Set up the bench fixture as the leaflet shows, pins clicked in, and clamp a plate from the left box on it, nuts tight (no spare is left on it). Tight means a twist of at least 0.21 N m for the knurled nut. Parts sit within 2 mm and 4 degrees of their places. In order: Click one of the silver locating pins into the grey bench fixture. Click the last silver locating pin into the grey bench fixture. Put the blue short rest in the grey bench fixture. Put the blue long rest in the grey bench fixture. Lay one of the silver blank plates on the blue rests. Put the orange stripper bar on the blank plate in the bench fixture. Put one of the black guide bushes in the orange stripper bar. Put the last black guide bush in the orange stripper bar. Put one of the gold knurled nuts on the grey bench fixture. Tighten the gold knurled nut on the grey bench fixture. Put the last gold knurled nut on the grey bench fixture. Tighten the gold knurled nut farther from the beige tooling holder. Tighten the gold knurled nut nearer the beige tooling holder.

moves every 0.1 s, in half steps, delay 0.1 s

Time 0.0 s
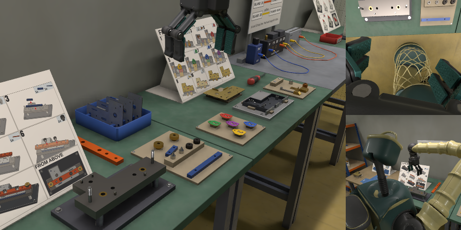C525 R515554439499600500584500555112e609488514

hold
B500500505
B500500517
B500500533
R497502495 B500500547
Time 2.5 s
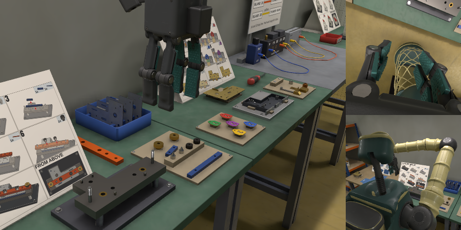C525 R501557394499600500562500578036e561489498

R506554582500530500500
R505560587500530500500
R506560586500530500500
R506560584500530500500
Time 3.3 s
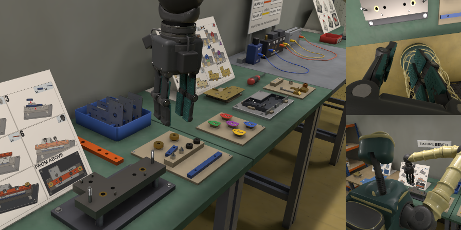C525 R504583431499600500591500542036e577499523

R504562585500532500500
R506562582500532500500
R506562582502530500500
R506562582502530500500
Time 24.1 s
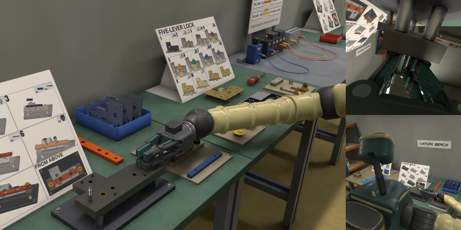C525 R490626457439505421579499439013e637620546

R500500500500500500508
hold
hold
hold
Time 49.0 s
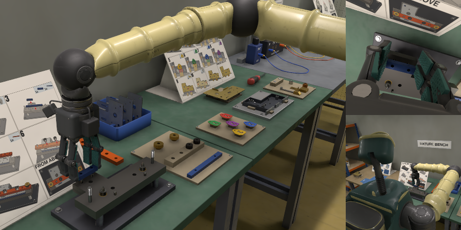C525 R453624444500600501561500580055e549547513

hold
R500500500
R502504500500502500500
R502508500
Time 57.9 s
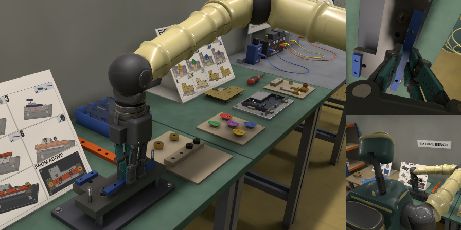C525 R482624438501600500579500439015e560541524

R502498500
hold
hold
hold
hold
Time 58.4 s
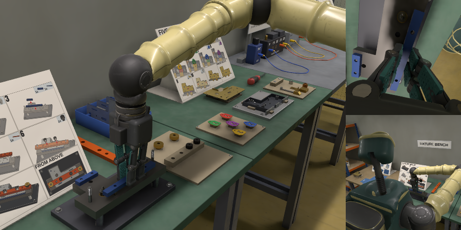C525 R482624438501600500579500439015e560541525

R500498502
hold
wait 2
R500500498
R502504498500500502500
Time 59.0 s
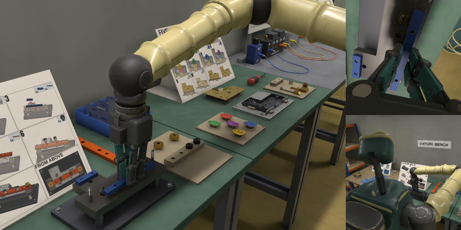C525 R482624438501600500579500439015e560541525

R502508500
R500508500500500502500
R500508500
R500508500
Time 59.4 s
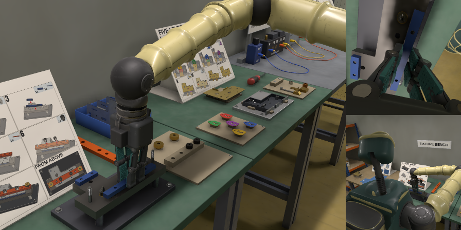C525 R482626438499600501579501439015e560541525

R500508500
R500506500
R500506500
hold
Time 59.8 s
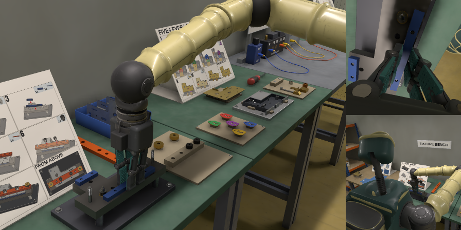C525 R482628438499600501579501439015e560542525

hold
R500502500500500500515
R500498500500500500509
R500486500500502500500
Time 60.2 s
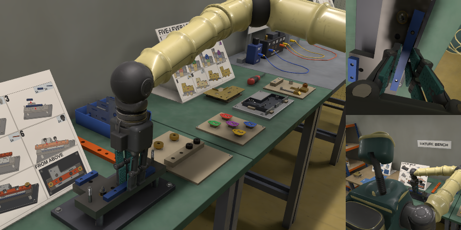C525 R482628438500600501579501439030e560542525

R500472500500504500500
R502460510504516497500
R504456522507528495540
R504458532509534492540
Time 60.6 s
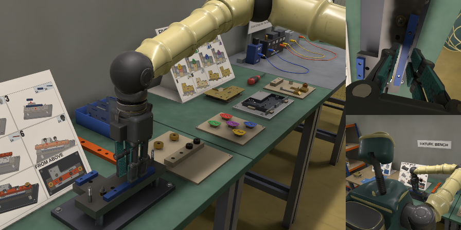C525 R482620441501600503571501430026e561537525

R504466540508536490540
R504470544508536488538
R505474546506534489500e514486510
R505478548506534491500e514488510
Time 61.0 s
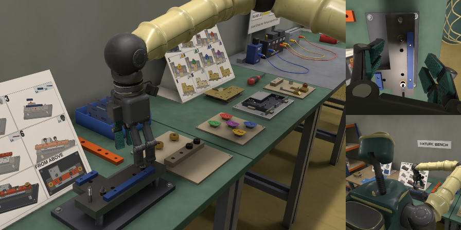C525 R483613450510599506550500413083e564532526

R506482550506534489500e514490510
R506482550504536489500
R506484550504536489500
R504486552504534489500
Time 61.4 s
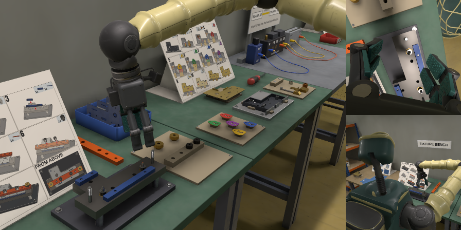C525 R485610461520598505525500403083e567529529

R504488552504534487500
R504488552502534487500
R506490552502534487500
R506492552500534488500
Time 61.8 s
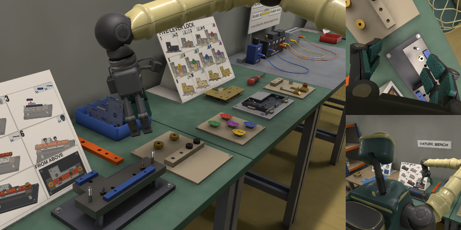C525 R486607473529596500499501400083e571529531

R504492552500536488500
R504494552500536488500
R504494552498534488500e520514519
R504496552496534491500
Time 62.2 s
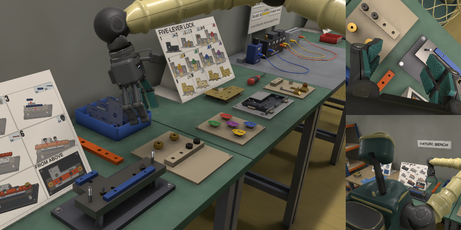C525 R487606484536593490472500404083e575530535

R504496552496534491500
R504498552496534489500
R504498550496534489500
R504500550494534489500
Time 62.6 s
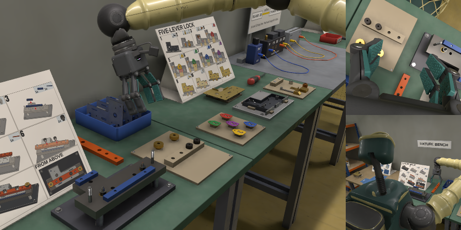C525 R488605496539589477448500415083e579533539

R504500552494534491500
R504500552494536491500
R502500551492536491500
R502502551491534494500
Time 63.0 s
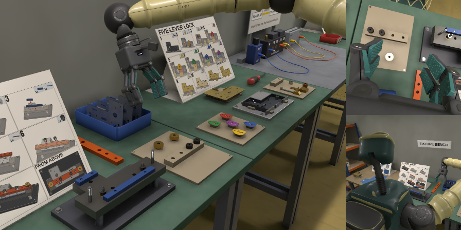C525 R488605507537585461427501432083e585536543

R502504553491534494500
R502504553491534494500
R502504551491534494500
R500506551491536496500
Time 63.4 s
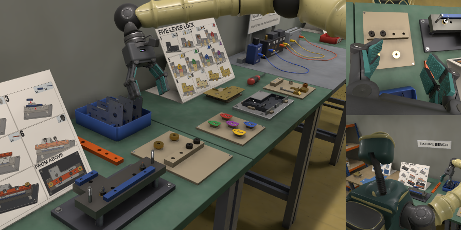C525 R489606519529580447412500453083e590540547

R500506551491536496500
R502508551489534496500
R500508551489534498500e534530520
R500510551489536498500e534530520
